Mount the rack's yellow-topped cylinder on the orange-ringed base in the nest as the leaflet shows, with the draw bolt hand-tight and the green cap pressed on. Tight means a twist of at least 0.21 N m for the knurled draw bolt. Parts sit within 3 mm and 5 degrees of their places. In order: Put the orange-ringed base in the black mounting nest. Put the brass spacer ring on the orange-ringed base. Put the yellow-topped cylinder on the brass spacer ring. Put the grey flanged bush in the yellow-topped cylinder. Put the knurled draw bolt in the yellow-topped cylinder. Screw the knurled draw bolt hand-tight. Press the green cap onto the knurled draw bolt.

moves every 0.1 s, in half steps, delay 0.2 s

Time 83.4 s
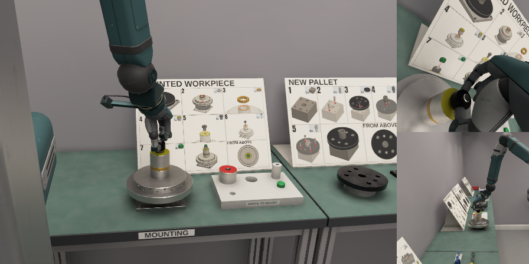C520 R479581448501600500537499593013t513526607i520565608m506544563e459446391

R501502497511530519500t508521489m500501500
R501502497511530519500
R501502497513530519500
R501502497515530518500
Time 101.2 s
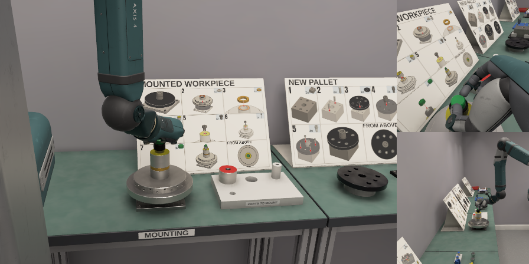C520 R479576448474571565593500537009t520528609i519559609m506545563e464454395

R501510502
R501504502
R501500502
R501498502
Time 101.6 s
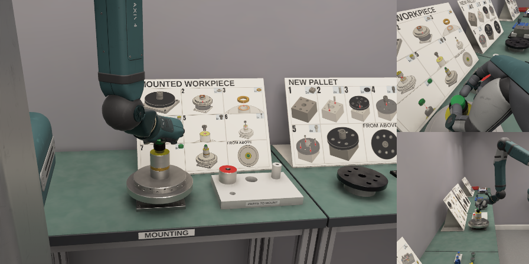C520 R479576448474572565593500537009t519528610i518559609m506545563e464453395

R501496502
R501494502
hold
R501494502
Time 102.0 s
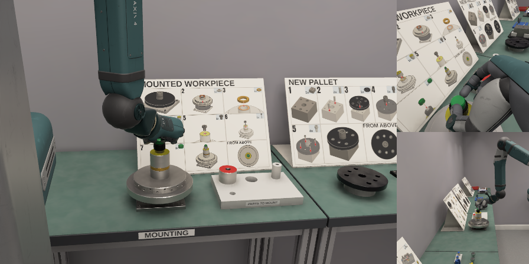C520 R479576448474572564593501537009t518528610i518558610m506545563e463453394

hold
hold
R501498502t501513493i503487492
R501502502t501500500i500499500
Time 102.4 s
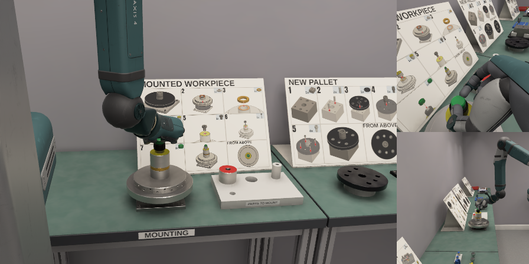C520 R479576448474572564593501537009t518528610i518558610m506545563e463452394

Rt499498500i499502500
R499498504t499495501i496504499
R501498502t498490498i498513498m500499503
R502492499t496483500i497520497m500499507
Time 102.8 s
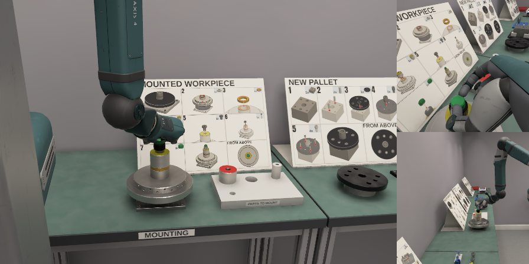C520 R479576449474572565593501537011t518526610i519560610m506545563e463453395

R502478493500502500500t498489499i498515498m500498507
R504464486t499498498i498507499m500499507
R509448476500504500500m500500505
R510438469500506500500t501504498
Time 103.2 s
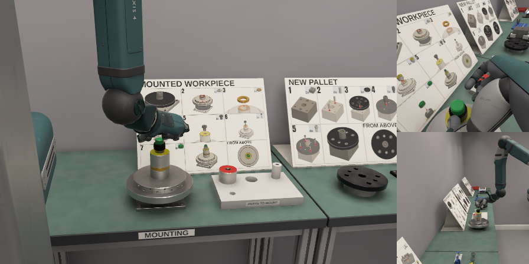C520 R479571447474572565593501536032t516513609i516578608m506543570e463448391

R512438466500506500500m500501502
R512442466500506500500t500501499
R512452473500506500500
R510466480500506500500
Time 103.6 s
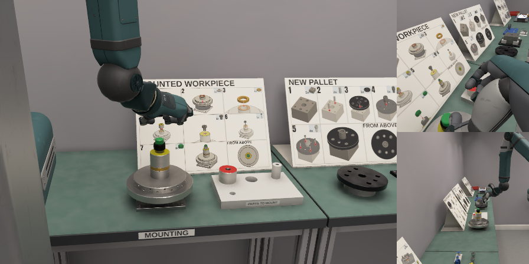C520 R482557439478571566595500531029t516517607i516577608m506544574e460436379

R504484488
R501494497
R500500500500500500500
R500500500
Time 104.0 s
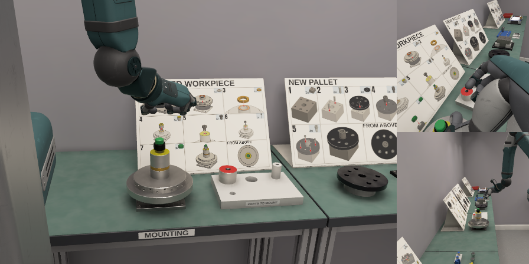C520 R483553437479571567595501530029t516517607i516577608m506544574e458432374

hold
hold
hold
hold
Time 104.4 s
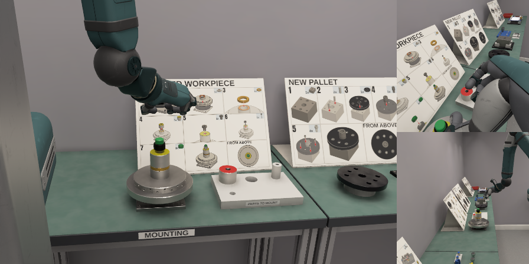C520 R483553437479571567596501530029t516517607i516577608m506544574e458432374

hold
hold
hold
hold
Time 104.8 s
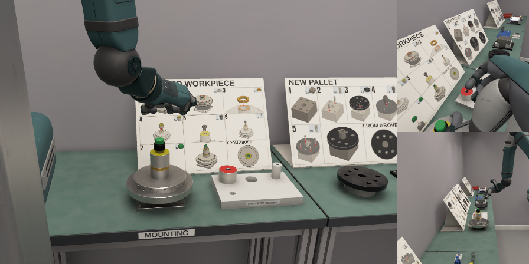C520 R483553437479571567596501530029t516517607i516577608m506544574e458432374

done
